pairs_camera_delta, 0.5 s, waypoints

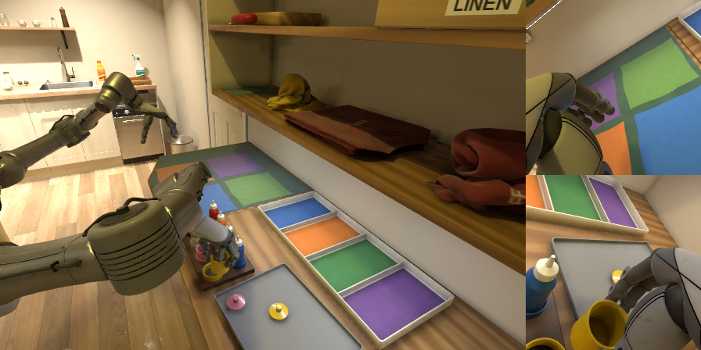R -121 234 803, -2 89 46, 96 14 -25, 42, tips 14 20 134, 26 80 135, 7 77 135, -11 47 60. L -405 -146 1128, -2 89 46, -78 27 -56, 104, tips 9 10 133, 25 -112 135, 7 -113 135, -11 -113 131. Base. Camera 699, 2 -89 -46

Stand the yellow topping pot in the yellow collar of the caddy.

R: position x=-31 y=+3 z=+48 rotation rx=+0.0 ry=-0.2 rz=+0.1 grip=-15 thumb thumb_x=+1 thumb_y=+24 thumb_z=-6 index index_x=-1 index_y=-13 index_z=-3 middle middle_x=+0 middle_y=-10 middle_z=-3 ring ring_x=+0 ring_y=+0 ring_z=+0 | L: position x=-1 y=+0 z=+0 rotation rx=-0.1 ry=+0.0 rz=-0.1
